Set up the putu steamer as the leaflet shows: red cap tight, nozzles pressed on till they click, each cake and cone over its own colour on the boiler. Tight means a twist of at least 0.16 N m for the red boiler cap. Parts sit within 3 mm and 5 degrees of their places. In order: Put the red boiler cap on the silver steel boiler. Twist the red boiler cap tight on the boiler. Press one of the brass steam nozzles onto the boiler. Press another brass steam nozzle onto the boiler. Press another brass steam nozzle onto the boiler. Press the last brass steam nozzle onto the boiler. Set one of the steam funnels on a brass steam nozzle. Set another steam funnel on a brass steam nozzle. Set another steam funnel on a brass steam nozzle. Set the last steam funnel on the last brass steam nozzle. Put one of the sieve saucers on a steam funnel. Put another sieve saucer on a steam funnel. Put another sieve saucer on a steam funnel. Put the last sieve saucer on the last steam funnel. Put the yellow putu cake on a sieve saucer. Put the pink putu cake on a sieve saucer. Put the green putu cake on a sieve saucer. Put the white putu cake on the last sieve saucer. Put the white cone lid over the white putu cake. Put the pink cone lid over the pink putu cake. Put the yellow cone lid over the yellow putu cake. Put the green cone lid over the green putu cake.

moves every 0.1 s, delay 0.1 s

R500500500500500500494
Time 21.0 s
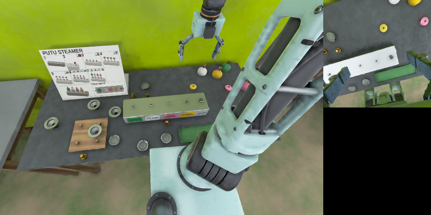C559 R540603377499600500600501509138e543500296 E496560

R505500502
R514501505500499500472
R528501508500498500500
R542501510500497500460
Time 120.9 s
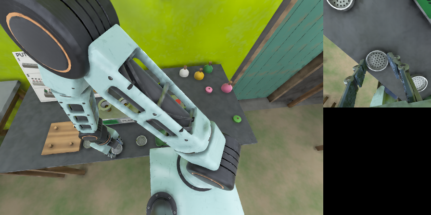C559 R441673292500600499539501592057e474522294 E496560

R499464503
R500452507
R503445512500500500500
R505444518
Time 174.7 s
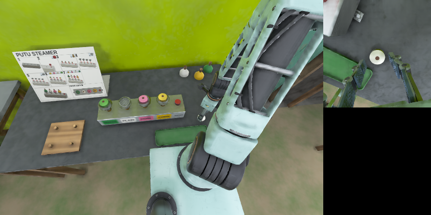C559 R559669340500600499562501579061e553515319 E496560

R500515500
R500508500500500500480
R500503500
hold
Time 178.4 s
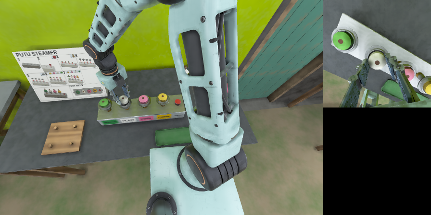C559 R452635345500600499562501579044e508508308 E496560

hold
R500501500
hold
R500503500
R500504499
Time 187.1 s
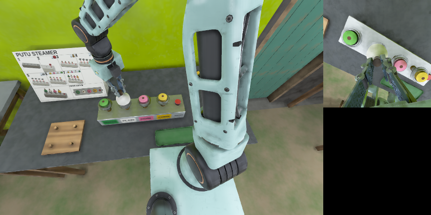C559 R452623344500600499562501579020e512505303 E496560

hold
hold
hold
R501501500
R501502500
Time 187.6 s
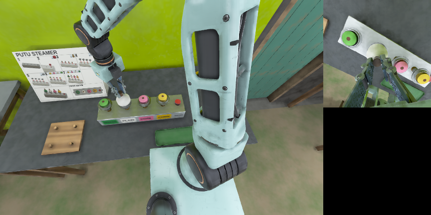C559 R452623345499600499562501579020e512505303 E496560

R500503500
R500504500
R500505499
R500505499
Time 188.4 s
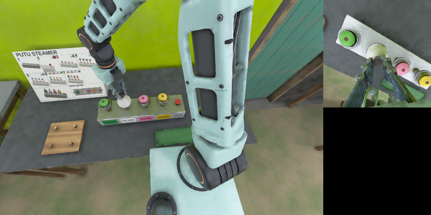C559 R452627345500600499562501579020e511506305 E496560

hold
R500500500500500500514
R500500500500500500512
hold
hold
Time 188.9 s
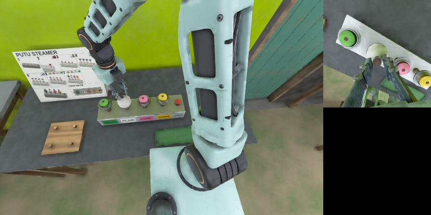C559 R452627345500600499562501579032e511506304 E496560

R500495500
R500485500
R503475501
R510469504
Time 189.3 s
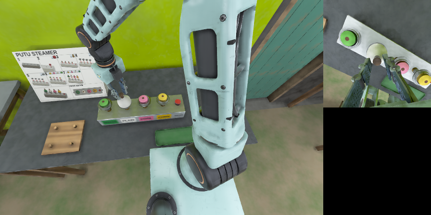C559 R452622344499600499562501579032e513504302 E496560

R524471509500500500503
R543479513
R556489516500500500505
R562497517
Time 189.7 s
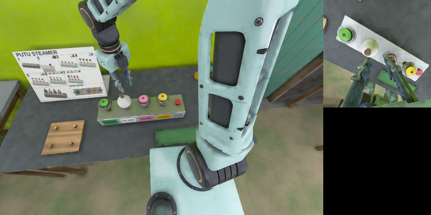C559 R466612349499600499562501579037e522499293 E496560

R562500518
R563501520
R562500520
R559498520
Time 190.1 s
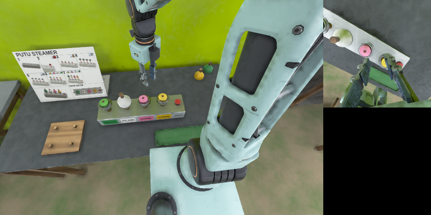C559 R492611357498600499562502579038e528498289 E496560

R561498521500500498505
R563499521
R565501521
R566502520
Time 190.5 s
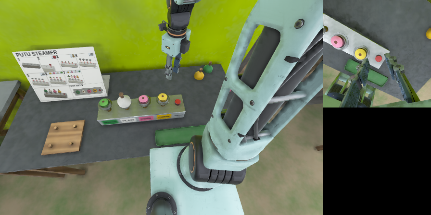C559 R519611367499600499562501579043e533498292 E496560

R565501520
R563500520
R562499520
R564500521500500500503
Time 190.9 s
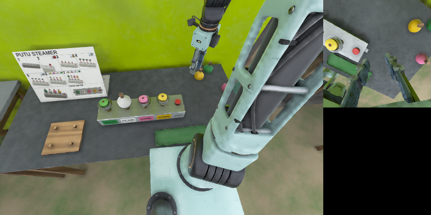C559 R543611374499600499562501579043e538500297 E496560

R563500521501500500503
R563501520501500499503e527514521
R562503520501501499494
R562507520
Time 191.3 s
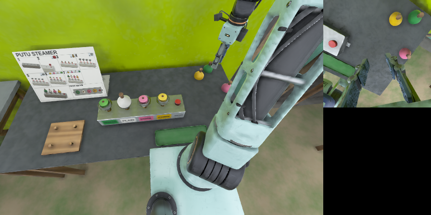C559 R574611384499600499561502579046e552508309 E496560

R559514520500500499500
R555524518
R548537516
R540549513
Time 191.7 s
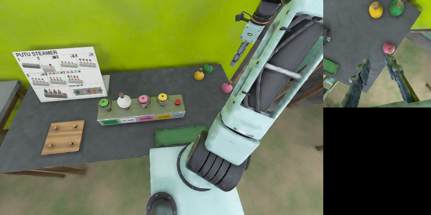C559 R599619393499600498562502579040e565521321 E496560

R527556510
R517560507
R507553504
R501540501
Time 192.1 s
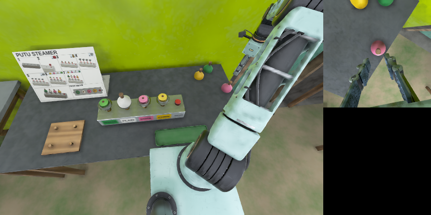C559 R610643396499600498562502579040e573535329 E496560

R499524500
R499510500
hold
hold
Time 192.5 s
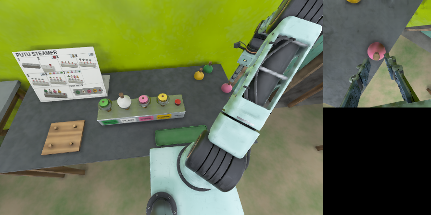C559 R610652397499600499562501579040e574537331 E496560

hold
R499507499
R500514498
R500519499
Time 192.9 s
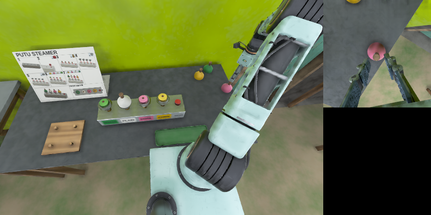C559 R610654396500600499562501579040e574538332 E496560

R501519500
R500516500
R500510500501500500478
hold
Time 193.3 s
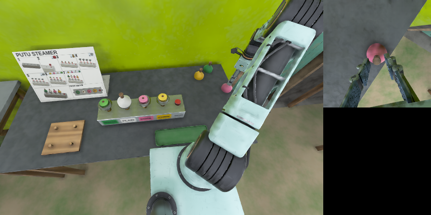C559 R610661396500600499562501579040e575541333 E496560

hold
R500500500
hold
hold
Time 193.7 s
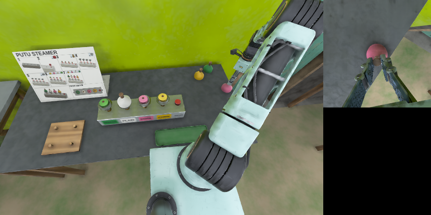C559 R610661396499600500562501579020e576541333 E496560

R500498500500500500496
R500489499
R499475499
R497457498
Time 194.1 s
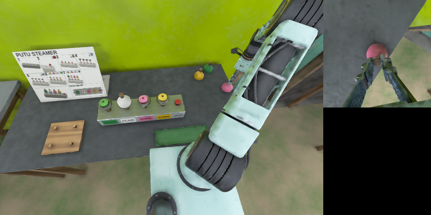C559 R610656396500600500562500579020e575538331 E496560

R493444496
R486439494
R477439493
R465447489
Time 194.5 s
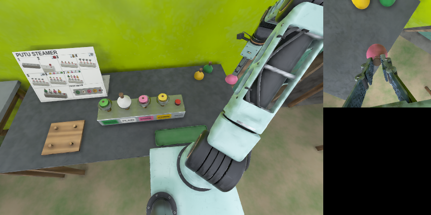C559 R604631394500600500562500579020e567523323 E496560

R454455484
R445469480
R440480479
R438490477
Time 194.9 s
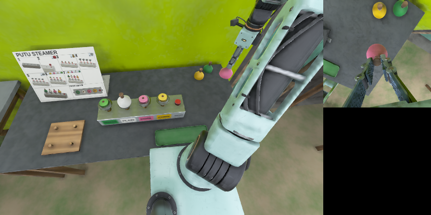C559 R582617385500600501562499579020e554509310 E496560

R438496477
R438500477
R437501477
R437501477
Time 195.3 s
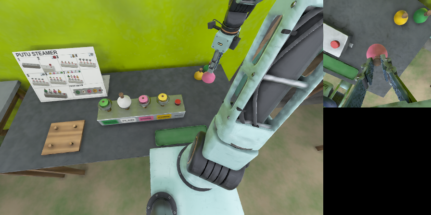C559 R555616375500600500562500579020e542502300 E496560

R437501478
R438500480
R437499480
R436499479
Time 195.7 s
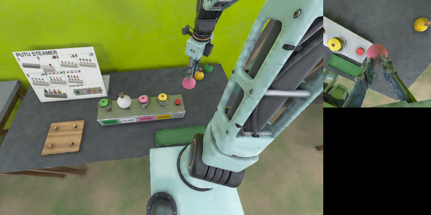C559 R528616366500600500562500579020e534498292 E496560

R436500478
R438500478
R438500479
R437501478
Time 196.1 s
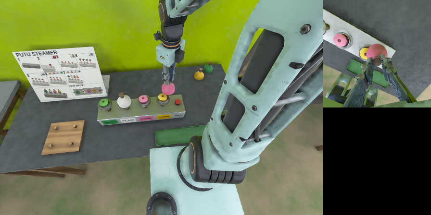C559 R501616356500600500562500579020e529498288 E496560

R440503479
R449505483
R459508487
R478514493
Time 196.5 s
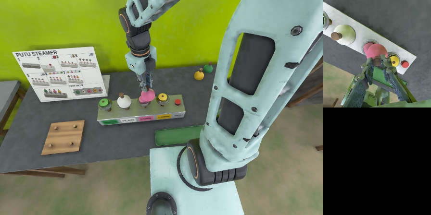C559 R479618348500600500562500579020e524499291 E496560

R492517497
R499512500
R501504500
hold
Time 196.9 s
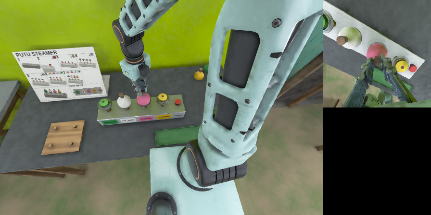C559 R477623347499600500562501579020e522500294 E496560

hold
R500500501
R500501501
R500502502
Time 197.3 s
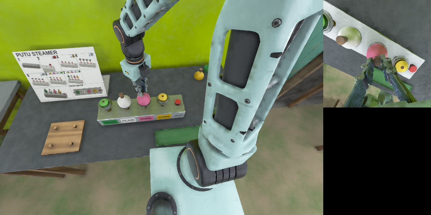C559 R477623347499600500562501579020e522500294 E496560

R500503501
R500504501
R500505500
R500505500
